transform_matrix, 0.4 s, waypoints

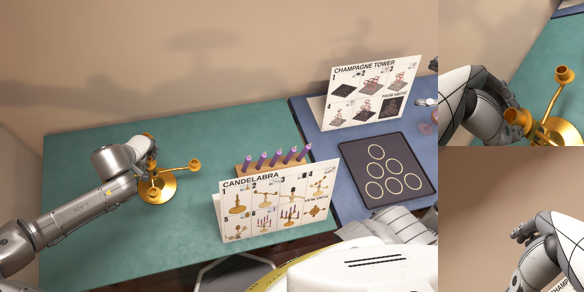R 316 -594 558, 86 51 -11, 51 -80 30, 104, tips 9 -10 133, 25 112 135, 7 113 135, -11 113 131. L 598 128 252, -1 0 -100, -65 76 1, 26, tips 15 -29 134, 26 -68 135, 7 -74 135, -11 -45 61. Base. Camera 185 170 1123, 36 -28 -89, -50 -86 7
right matrix: -0.061 0.514 0.855 0.316 0.316 -0.803 0.505 -0.594 0.947 0.301 -0.114 0.558; gripper: 0.104; thumb: 0.009 -0.010 0.133; index: 0.025 0.112 0.135; middle: 0.007 0.113 0.135; ring: -0.011 0.113 0.131
left matrix: -0.757 -0.653 -0.010 0.598 -0.653 0.757 0.004 0.128 0.005 0.009 -1.000 0.252; gripper: 0.026; thumb: 0.015 -0.029 0.134; index: 0.026 -0.068 0.135; middle: 0.007 -0.074 0.135; ring: -0.011 -0.045 0.061
base: 0.000 0.000 0.000

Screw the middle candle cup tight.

right matrix: -0.061 0.514 0.856 0.317 0.318 -0.803 0.505 -0.593 0.946 0.303 -0.114 0.558
left matrix: -0.346 -0.938 0.000 0.600 -0.938 0.346 -0.004 0.129 0.004 -0.002 -1.000 0.252; gripper: 0.028; thumb: 0.015 -0.030 0.133; index: 0.026 -0.072 0.135; middle: 0.007 -0.078 0.135
